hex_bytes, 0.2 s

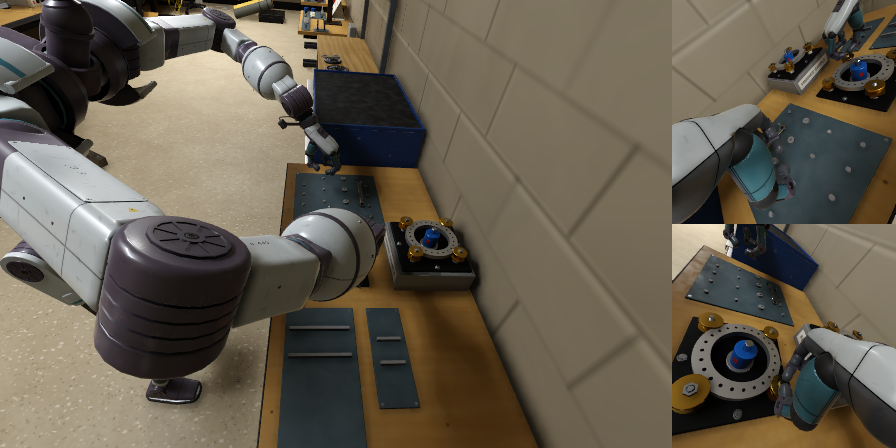R 126 703 615, -1 100 0, 46 1 89, 0, tips 25 43 133, 27 70 135, 9 55 80. L 7 650 1002, 0 100 0, -93 0 38, 9, tips 24 -37 133, 27 -79 135, 8 -54 93. Base. Camera 1554, 6 66 75, 100 -8 0

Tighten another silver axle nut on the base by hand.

80D7F880C80280A9EFFFF800800800800800800800800800800800800800800800ECC800800800800800800800800800800800800
